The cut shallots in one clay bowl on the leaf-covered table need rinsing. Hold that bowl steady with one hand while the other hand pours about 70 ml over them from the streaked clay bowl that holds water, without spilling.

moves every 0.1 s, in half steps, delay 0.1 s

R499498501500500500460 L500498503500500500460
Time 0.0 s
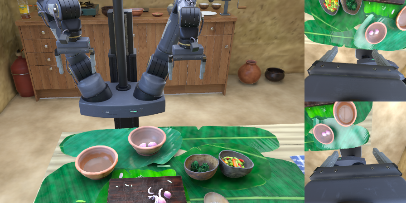C529 R430601487500600500400500494110e391552554 L534609491500600500400500494110e538552569

R496510496497498497460 L497508503500500503460
R491528484493498493460 L494524500500498506460
R483552469489496488500 L490546498498498510500
R478574455487494482500 L486566499498498513500
R477584448484492479460 L483574499498496515460
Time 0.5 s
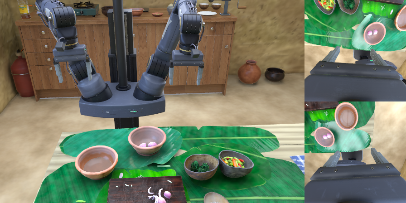C529 R428609481507600495401506491092e389552554 L533617490494600500400494493090e538552569

R476588446481492479466 L480576499498496518467
R479588447481492479500 L480576499498498518500
R480592445481492476500 L480578499498498518500
R483588445483492478500 L480576496496496517500
R484590444481492479500 L479576498496496517500
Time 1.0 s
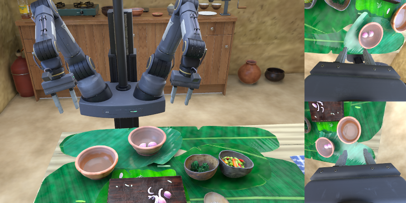C529 R423634466527594481405524482050e385554550 L528638489478598498403478490050e540554565

R489592446480492478500 L477576499498496518500
R494592446480492478500 L475574499498496518500
R501588448481492479500 L473570497498498515500
R510586451483492481500 L473570497498498515500
R516570461485494484500 L476556497499498514500
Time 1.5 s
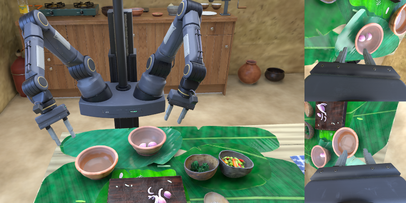C529 R421659451546583469413538469050e378565534 L521659488463593495408463488050e542558556

R517548474488496487500 L482538500498498510500
R515524487 L489520502
R507506496497498497500 L496506501499498501500
R503498500
hold
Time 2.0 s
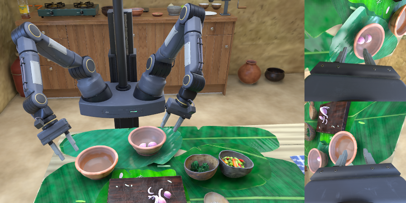C529 R424668446554577466417542464050e371575525 L518666487458590493411457487050e545561550

hold
hold
L500498503
R501498504 L500496503
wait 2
R503500500 L499502501
R513516494 L493518501
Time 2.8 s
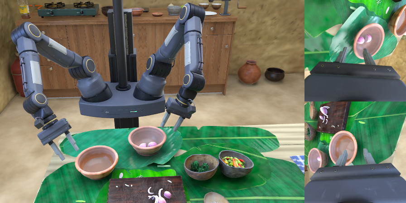C529 R424668447554577466417542464050e371575526 L518666488458590493411457486050e545561550

R526536484 L483536499
R535552476 L478550496
R537556475 L475552496
R532546482 L479544498
R522530488 L486530499
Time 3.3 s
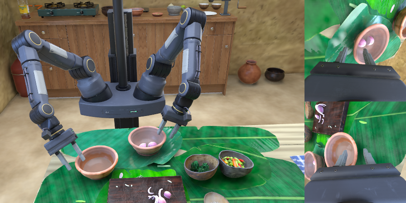C529 R431678442554577466417542464050e374582517 L514676487458590494411457486050e545565543

R509512495
L499502501
hold
R500498503
R500498503500500500460 L501498501500500500460
R501498501500500500460 L500498503500502500460
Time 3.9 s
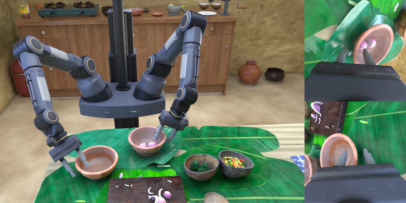C529 R434682440554577466417542464050e376586513 L512680486458590493411457486050e545567540

R501498501500500500460 L500498503500500500460
L500500500500500500460
R499498501500500500460 L500500500500500500467
R499500501500500500472
hold
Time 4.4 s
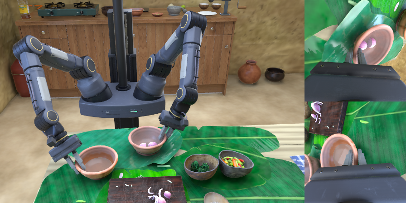C529 R434682440554577466417542464015e376586513 L512680486458590494411457487014e545567540

hold
R500498503
R500488503
R501474504
R507450505 L500498503
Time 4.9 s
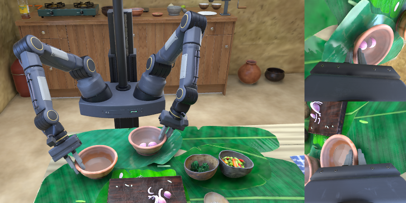C529 R434681440553578466416541464015e376585513 L512680486458590494410457487014e545567540

R510434508
R516426515
R524430524500502497500
R535444530
R539456535
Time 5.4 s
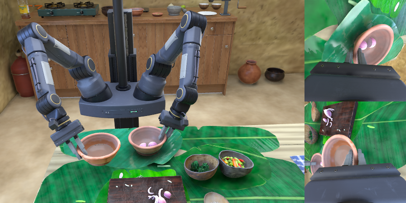C529 R438666444553577465416541464015e380574521 L512680486458591494411457487014e545567540

R534470531
R522484521
R512492511
R504494504502500496500
hold
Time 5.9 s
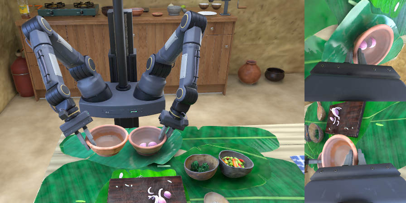C529 R445661449553577465416541464015e384569525 L512680486458590494411457486014e545567540

R500496503502500496500
hold
hold
R504492507
R512488513499500501500
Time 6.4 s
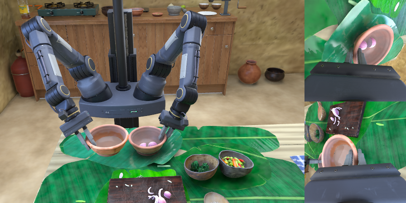C529 R445661449553577465416542464015e383569525 L512680486458590494411457486014e545567540

R522480521497500506500
R530472527495500510500
R535470530494502514500
R539470532491502517500
R538470533489500518500
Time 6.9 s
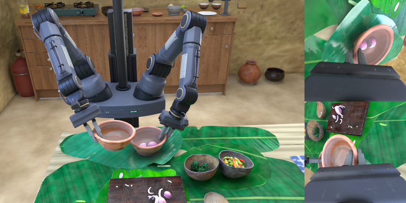C529 R452656455544580460412530463015e392562531 L512680486458590494411457486014e545567540

R537472532491500519500
R534472529489500521500
R533472527488500522500
R524472521489500521500
R520474517489498521500
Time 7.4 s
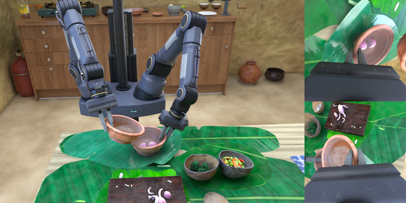C529 R461650462526583450408505462015e414553544 L512680486458590494411457487014e545567540

R515478511491500519500
R511480509489500518500
R508484509491500514500
R508484509492500512500
R508486506494500514500
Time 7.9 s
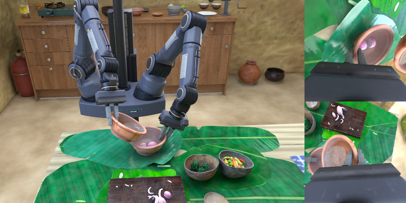C529 R464645464510581442409485462015e430552555 L512680486458590494411457487014e545567540

R508486506492500512500
R510488508492500512500
R508488509494500511500
R507488507494500511500
R507490507494500508500
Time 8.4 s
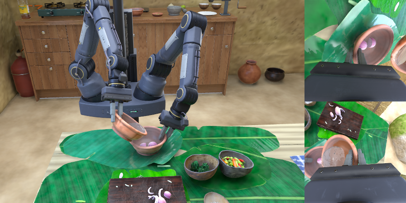C529 R467643465500577437412470464015e440554562 L512680486458590494411457487014e545567540

R507490507494498508500
R507490507495500507500
R505492506495500507500
R505494506495500507500
R503494506497500506500
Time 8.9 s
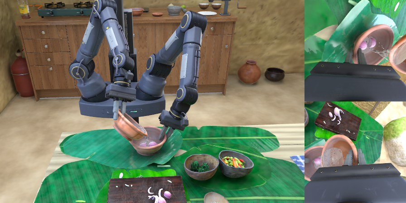C529 R469641466493573432415460465015e447556567 L512680486458590494411457487014e545567540

R503492506497500506500
R503494506498500504500
R503494506499500501500
R500496503499500501500
R500496503
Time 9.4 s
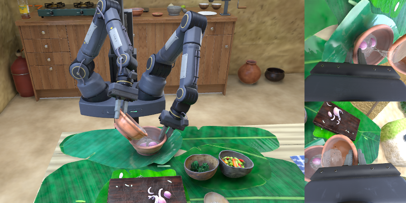C529 R470641467490571431417456466015e450557569 L512680486458590494411457487014e545567540

hold
hold
hold
hold
hold
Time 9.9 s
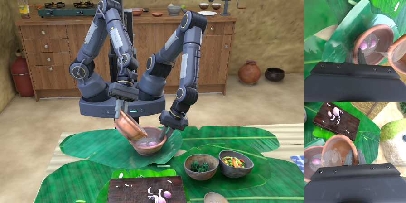C529 R470641467489571431417455466015e451558570 L512680486458590494411457487014e545567540

R496496501
hold
hold
R498496504
hold
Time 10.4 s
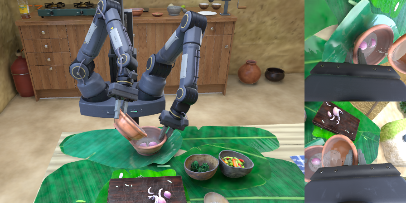C529 R470641467489571431417455466015e451558569 L512680486458590494411457487014e545567540

hold
R494498500502500496500
R490500498505500490500
R486504496508500485500
R483506496511500479500
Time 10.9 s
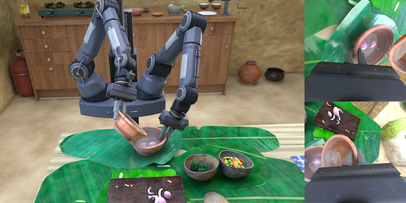C529 R469641466492573432415459465015e449557568 L512680486458590494411457487014e545567540

R481508493513500475500
R481508493514500474500
R483510493513500475500
R485512495513500475500
R482512492514500474500
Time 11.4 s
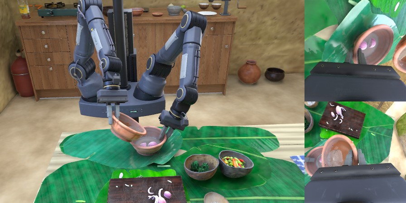C529 R464645464509581441409483462015e433552557 L512680486458590494411457487014e545567540

R474512486514500474500
R464514478513500472500
R458516471513500472500
R450514462514500474500
R447516459514500474500
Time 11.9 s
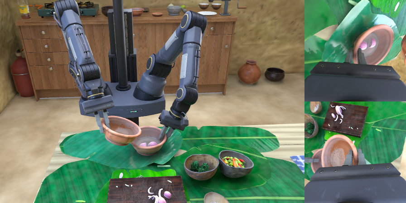C529 R456650458529583452408509461015e412553543 L512680486458591494410457487014e545567540

R444518459514500474500
R444522459513498475500
R447526459513498475500
R451536461511500476500
R459546467509500481500
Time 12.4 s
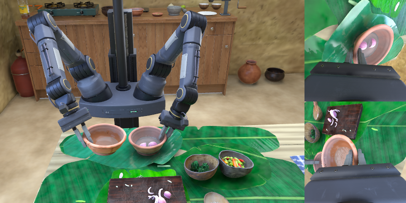C529 R441657446547580463414534463015e389565528 L512680486458591494410458487014e545567540

R467554476509500483500
R478558485508500488500 L499498501499500501500
R485558492
R496548498502500496500
R497542503
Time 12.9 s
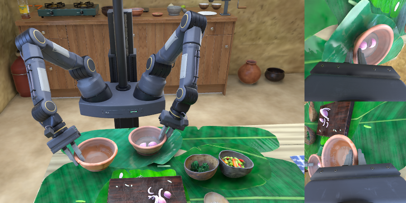C529 R435673440554577467417543465015e378579517 L512680486458591494410457487014e545567540

R499532501
R499526501
R500516503
R500508503
R500500503502500496500
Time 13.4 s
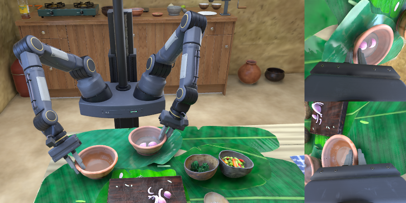C529 R434682440555577467417544465015e376585513 L512680486458590494410457487014e545567540

hold
hold
hold
R500500503500500500540 L500498500499500501540
R500500503500500500540 L500498500499500501540
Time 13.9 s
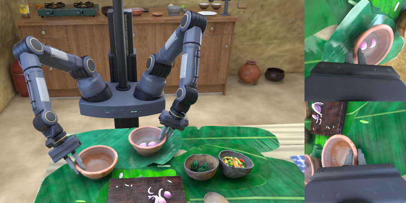C529 R434682440555577468418545465015e376586513 L512680486458590494411457487014e545567540

R500500503500500500540 L499498501499500501540
R500500503500500500540 L499498501500500500540
R500498500500500500528 L499498501500500500540
L501500501499500501531
hold
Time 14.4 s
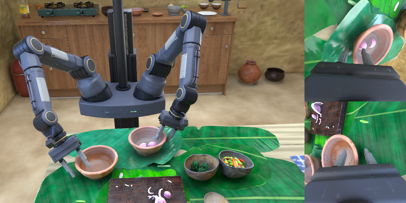C529 R434682440555577468418545465055e376586513 L512680486458590494411457487047e545567540

hold
R494492505 L503490503
R487478512 L511474503
R476460519 L518454508
R469442528 L522436512
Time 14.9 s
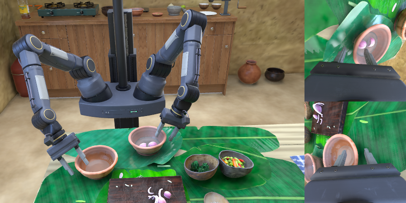C529 R433679441555577468418545465056e375584514 L513676487457590494411457487056e546566542

R467430532 L523424517
R470426535 L521418524
R478428539 L514422528
R484426539 L508424530
R491440532 L504440529
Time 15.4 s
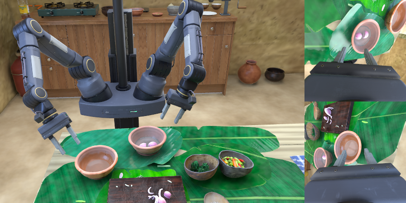C529 R425660450555577468418544465056e372572529 L518656492457590493411457487056e544557558

R497456524 L502454523
R501474513 L499474514
R501488507
hold
hold
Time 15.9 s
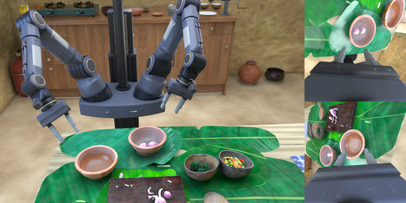C529 R424652454555577468418545465056e373565537 L519648496457590493411457487056e542554567

L500498503
hold
hold
hold
R501498501
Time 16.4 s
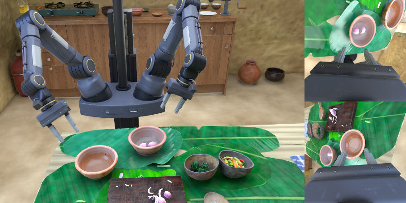C529 R424652454555577468418545465056e373565537 L519648496457590494411457487056e542554567

L500498503
hold
hold
hold
hold
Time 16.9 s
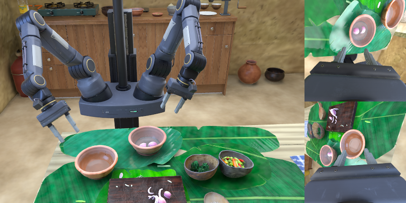C529 R425652454555577468418545465056e373565537 L519648496457590494411457487056e542554567

hold
hold
hold
hold
hold
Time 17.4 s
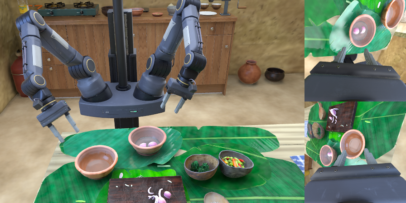C529 R425652454555577468418545465056e373565537 L519648496457590494411457487056e542554567

hold
hold
hold
hold
hold
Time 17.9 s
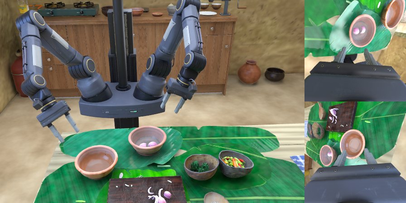C529 R425652454555577468418545465056e373565537 L519648496457590494411457487056e542554567

hold
